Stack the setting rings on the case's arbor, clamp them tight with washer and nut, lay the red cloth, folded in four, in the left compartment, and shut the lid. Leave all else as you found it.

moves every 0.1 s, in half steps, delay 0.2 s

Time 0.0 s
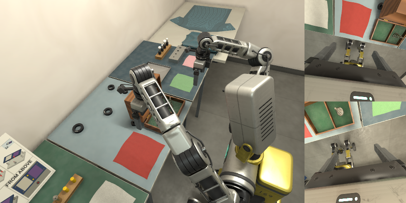C547 R554657441500600500548500588110e621626436 L485640365500600500548500588110e519620312

hold
R500496500 L500498500
R500488500e500488500 L500490500e500488500
R500478500e500476500 L500478500e500476500
R500470500e502466500 L500466500e500466498
R500460500e500460500 L500458500e500462502
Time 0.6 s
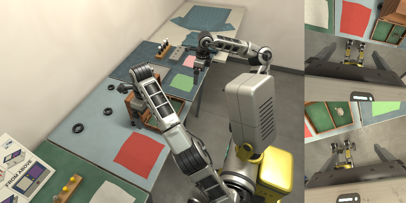C547 R554655441500600500547500588110e621624436 L485639366500600500548500588110e519619312

R500450500e498456500 L500452500e504460509
R500450500e497456497 L500450500e513456513
R500456500e498458500 L500456500e509456506
R500460500e500460500 L500460500e500460500
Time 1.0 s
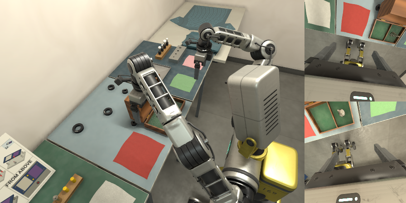C547 R554645441500600500547500588110e621616436 L485629365500600500548500588110e519611313

R500460500e500460500 L500460500e500460500
R500460500e500460500 L500458500e503458503
R500462500e500460500 L500460500e498460498
R500462500e500460500 L500462500e498460498
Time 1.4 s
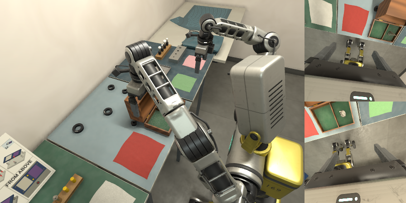C547 R554636441500600500547500588110e621607436 L485619365500600500548500588110e520602314

R500458500e500460500 L498460500e503460503
R500460500e500460500 L500460500e498460500
R500462500e500460500 L502462500e495460495
R500460500e500460500 L500460500e503460503
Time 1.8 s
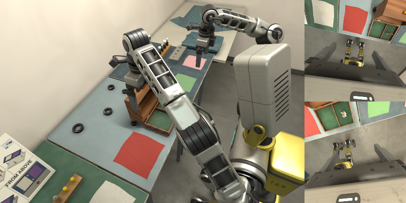C547 R554626441500600500547500588110e621598436 L485610365500600500548500588110e521593314

R500460500e500460500 L500458502e503460503
R500460500e500460500 L500460500e498460500
R500462500e500462500 L500462500e497462497
R500460500e500460500 L498460500e500460500
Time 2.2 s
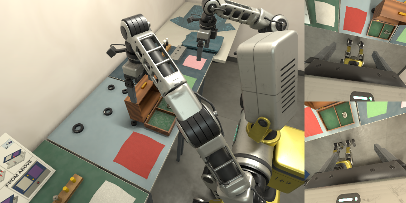C547 R554619442500600500547500588110e621589436 L485602366500600500548500588110e521584314

R500462500e502460500 L500462500e495460497
R500468500e502462502 L502468500e488462489
R500476500e503468505 L500476500e491466486
R500486500e502482502 L498488500e495480493
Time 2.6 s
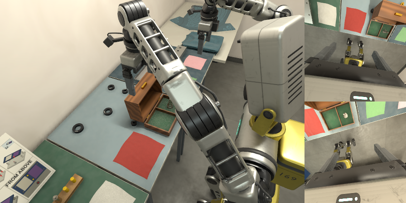C547 R554609441500600500547500588110e621580436 L485593366500600500548500588110e520575313

L500496500
hold
hold
hold
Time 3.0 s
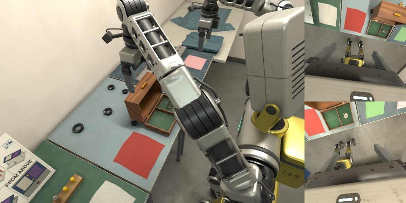C547 R554607442500600500548500588110e621576436 L485590365500600500548500588110e519570311

B504500500
R500500500 B516500500
B527500500
B530500500
B522500500
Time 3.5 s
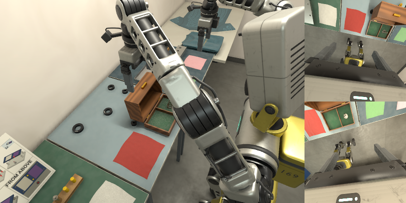C547 R552606442499600500547500588110e619576437 L484590366500600500548500588110e516570313

B509500498
B502500490
B504500478
L499500504 B509500466
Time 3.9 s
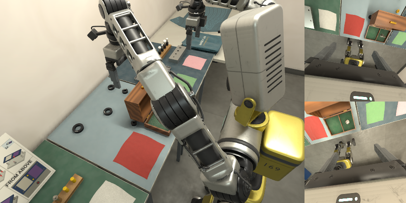C547 R542607448500600500548500588110e611576442 L473591372501600500548500588110e508570318

R497502505 B514499455
B517499446
B519499438
R502500500 L502500500 B521499431
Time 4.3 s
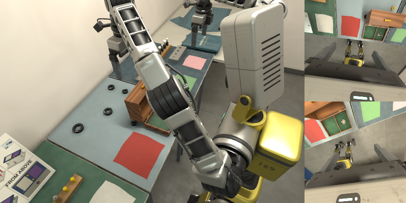C547 R551607453500600500556500583110e618576441 L475590384500600500556500583110e503570327

L500500502 B523499427
B523498425
B523498426
B522499428
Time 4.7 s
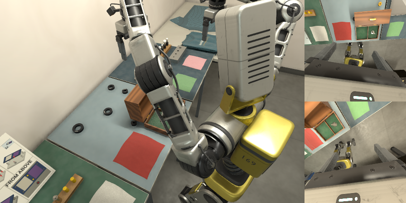C547 R568607462500600500572500569110e631576437 L480590411500600500572500569110e495570350

B521499431
B519499437
B516499444
B514499454
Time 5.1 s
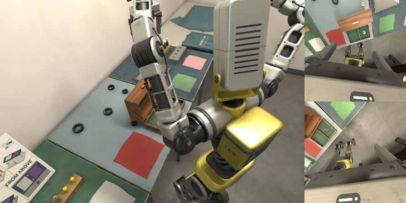C547 R588607468500600500586500551110e644576429 L490590438500600500586500551110e492570375

B511499464
R498500500 L498500498 B507500476
R498500500 L498500498 B503500488
R497498497
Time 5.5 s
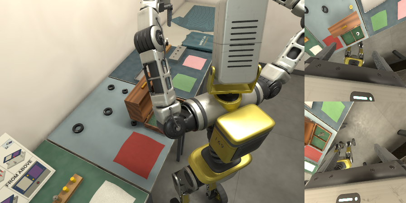C547 R603607470500600500592500538110e652576423 L501590455500600500592500538110e493570392

L498500498
hold
hold
hold
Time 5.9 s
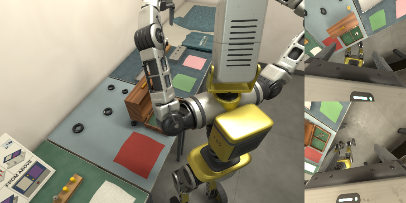C547 R604607469500600500593500536110e652576422 L503590456500600500593500536110e493570393

hold
L498502502500498500500
L491504504502492500500
L482506508502486500500
L471508510504480499500
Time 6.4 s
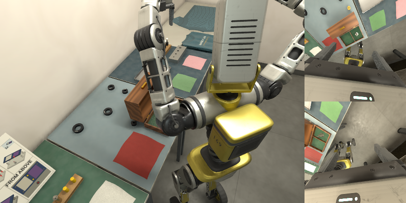C547 R604607470500600500593500536110e652576422 L502591456500600500593500538110e493570393

L462514514504472499500
L453518516504464499500e471510502
L446522520506458499500e465514502
L435526522509454498500e462514497
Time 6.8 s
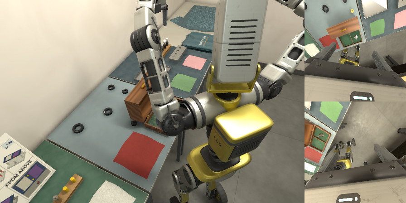C547 R604607470500600500593500536110e652576422 L495593459500600503584498554110e490571393

L427530522509448498500e460514497
L419536520509442498500e456516496
L412542519509436498500e452520493
L404548517511432498500e449524490
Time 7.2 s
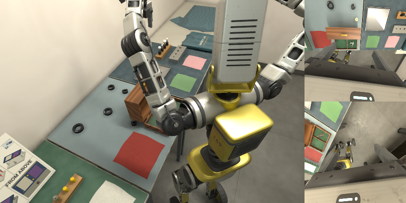C547 R604607470500600500593500536110e652576422 L480599464500600509558493581110e482574393

L398554514511428496500e447528488
L393558508511426496500e445530487
L388564503511424496500e444532483
L387570499513420497500e445536479
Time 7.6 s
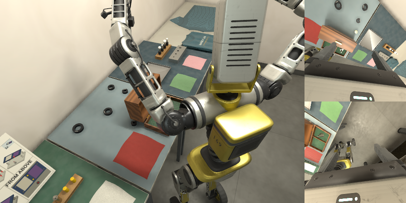C547 R604607470500600500593500536110e652576422 L458611467495599515508485599110e471579391

L385576492515420497500e446538477
L387580484515420497500e447540473
L388584476515418497500e449542472
L390586471517420496500e452544468
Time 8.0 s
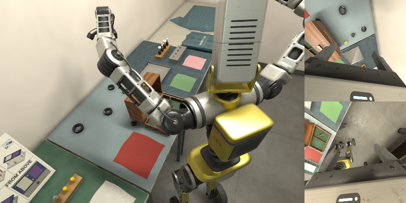C547 R604607470500600500593500536110e652576422 L433627466487597520450477583110e458587387

L394588463517422496500e455546465
L399588456517424498500e460546462
L407588450519426498500e462546459
L414588445521428499500e465546457
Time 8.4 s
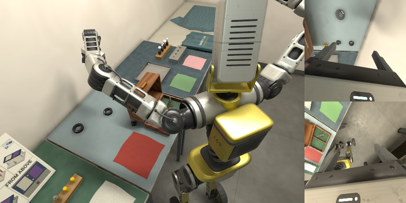C547 R604607470500600500593500536110e652575422 L409647459478595521411471536110e447597381

L421584443521432499500e469542456
L430582439521436497500e473540457
L436580438521438497500e479538456
L444574438521442499500e481538457
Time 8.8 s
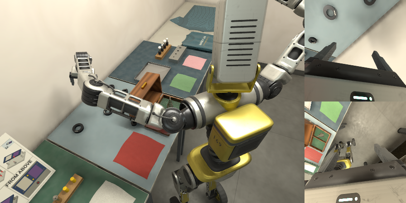C547 R604606470500600500593500536110e652575422 L390666446468592521406472481110e440607372

L453568438521448499500e484536455
L461564440521452499500e488532456
L466558443519456498500e491530461
L472554444517460498500
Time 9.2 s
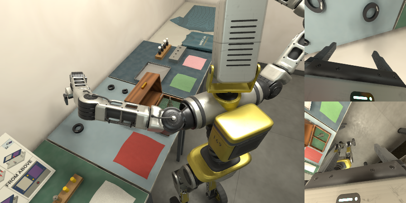C547 R604607470500600500593500536110e652576422 L379682433461590520423480439110e435616362

L477548449517464498500
L482540455515468497500
L485534460513474499500
L489528467511478498500
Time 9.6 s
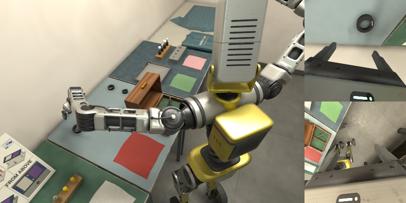C547 R604607470500600500593500536110e652575422 L373694421456588520445491417110e434622354

L492524472509482498500
L495518478506488499500
L497512487504492501500
L499504494502496500500
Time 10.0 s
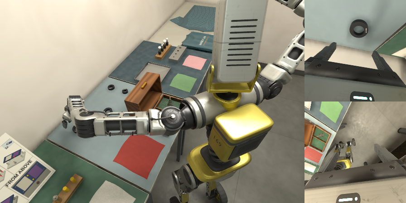C547 R604607470500600500593500536110e652575422 L370700414454587519459498409110e434625349

hold
L500500500
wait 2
L502514500500500500493
L502532502500500500482e498516508
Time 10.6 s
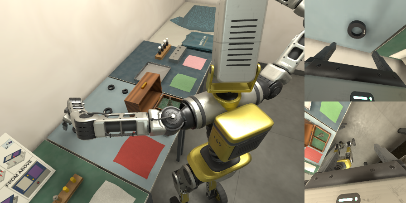C547 R604607470500600500593500536110e652575422 L370701412454586519461500408110e434626347

L503548503e497524514
L503556503500498500496e498524516
Re498500500 L503544503502500500500e499522512
L504528501e501514506
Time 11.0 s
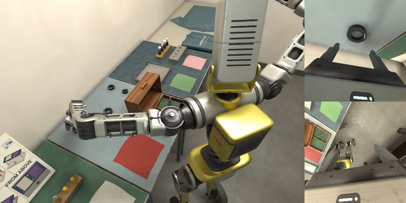C547 R604607470500600500593500536110e652576422 L371707413454587519461499408092e433628349

L502514498e499506504
hold
hold
hold
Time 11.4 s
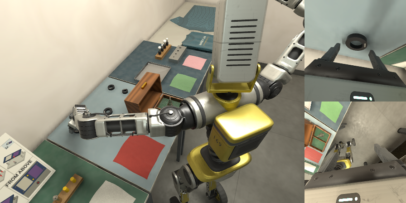C547 R604607470500600500593500536110e652575422 L371714413454586520461500408088e433632351

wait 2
L500502500
L498506500
L498510500
L500510500e499512504
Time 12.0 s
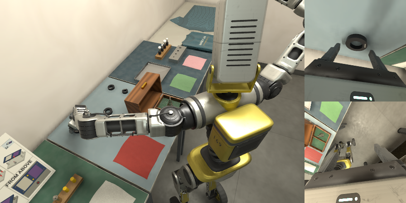C547 R604607470500600500593500536110e652575422 L371715413454586520461500408088e433632351

L500510502e499512504
L498510500e502506502
L500510500e499506506
L500512500
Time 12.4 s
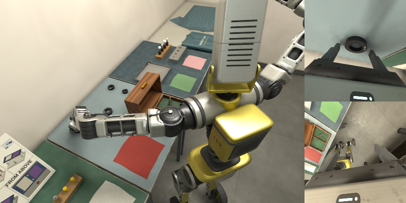C547 R604607470500600500593500536110e652576422 L371717413454586520461500408088e433633352

L500510500
L500506500498498498500
L500504500
L500502500500500500500
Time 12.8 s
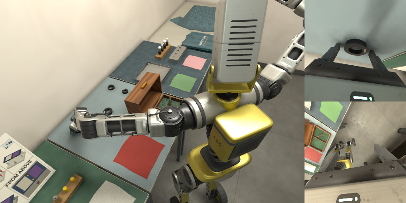C547 R604607470500600500593500536110e652575422 L371719413454586520461500408088e433634353

hold
hold
L500500498500500500487
L500500498500500500467
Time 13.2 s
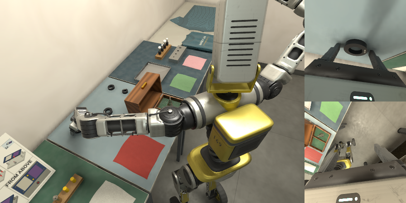C547 R604607470500600500593500536110e652575422 L371719413454587519462500408088e433635353

L500498498
hold
hold
L500498500500500500490
hold
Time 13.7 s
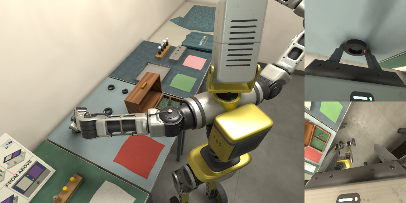C547 R604607470500600500593500536110e652575422 L371719413454587519462500408064e433634353

L500498500
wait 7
L504472501
L508446502
L516426504502504500500
L523414505500508500500
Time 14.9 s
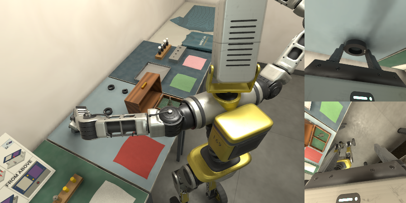C547 R604607470500600500593500536110e652575422 L372715413454587519462500408064e433634352

L533410510500510500500
L541414509500512500500
L549420509500512500500
L555424513500512500500
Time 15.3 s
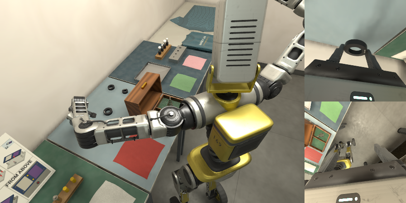C547 R604607470500600500593500536110e652575422 L376699414455587522457500410064e434630342

L560428516500514500500
L566434517500514500500
L569438520500514500500
L572440525500516500500
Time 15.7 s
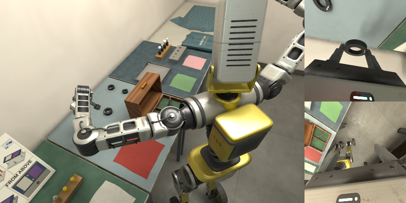C547 R604607470500600500593500536110e652575422 L390681417457586527447500415064e435629334

L576446528500516498500
L580452529500516498500
L583458531498516500500
L585464532500516500500
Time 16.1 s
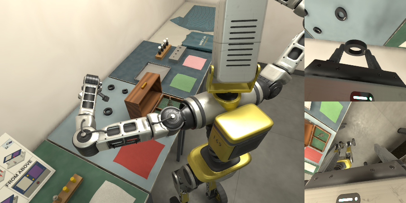C547 R604607470500600500593500536110e652575422 L406668422461586532438501422064e436629333

L589474533500514500500e496482526
L591480531500514500500e497474532
L589486533500516500500
L588492535500516498500
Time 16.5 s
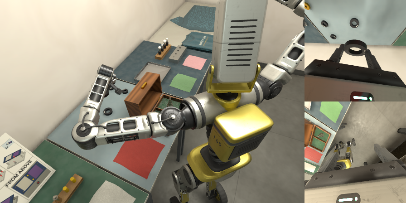C547 R604607470500600500593500536110e652575422 L425661429464586536429500429064e435626338

L590496535500514498500
L590494535500512500500
L588494535500512500500
L589494533500514500500e508468561
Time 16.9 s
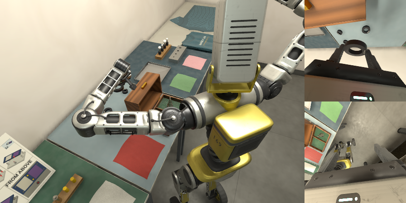C547 R604607470500600500593500536110e652575422 L445660436469586540422500437064e434621347

L592496529500514500500
L592496527500514500500
L594500522500512500500
L594500518500512498500
